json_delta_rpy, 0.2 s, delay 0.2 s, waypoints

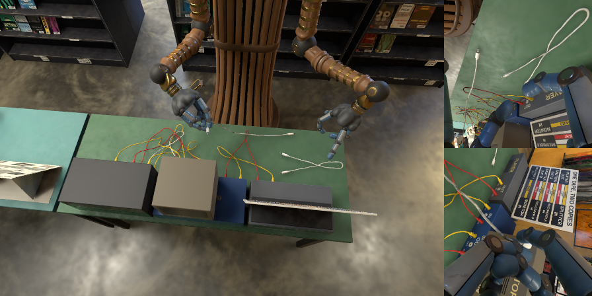R 571 -134 1091, 54 72 -44, 78 -23 58, 0, tips 0 16 155, 10 0 179, 0 -24 111, -10 0 179. L 500 396 967, 22 -40 -89, 22 91 -36, 25, tips 0 22 163, 143 0 160, 0 -23 163, -146 0 158. Base. Camera 1102 10 2061, -41 -7 -91, -10 99 -3

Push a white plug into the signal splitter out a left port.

{"right": {"position": {"x": 0.0, "y": 0.6, "z": 0.1}, "rotation": {"roll": -0.2, "pitch": 0.0, "yaw": 0.0}, "thumb": {"thumb_x": 0.0, "thumb_y": 2.5, "thumb_z": -2.8}, "index": {"index_x": -14.7, "index_y": -0.7, "index_z": -8.9}, "middle": {"middle_x": 0.0, "middle_y": -1.8, "middle_z": 1.9}, "ring": {"ring_x": 15.6, "ring_y": 0.2, "ring_z": -9.8}}, "left": {"position": {"x": -0.1, "y": 0.6, "z": -0.2}, "rotation": {"roll": -0.1, "pitch": -0.1, "yaw": 0.3}, "thumb": {"thumb_x": 0.0, "thumb_y": 0.2, "thumb_z": -0.3}, "index": {"index_x": 3.6, "index_y": 0.0, "index_z": -3.5}, "middle": {"middle_x": 0.0, "middle_y": 0.9, "middle_z": -0.1}, "ring": {"ring_x": 0.7, "ring_y": 0.0, "ring_z": 0.8}}, "base": {"forward": 0.0, "left": -46.8, "turn_left": 0.0}}
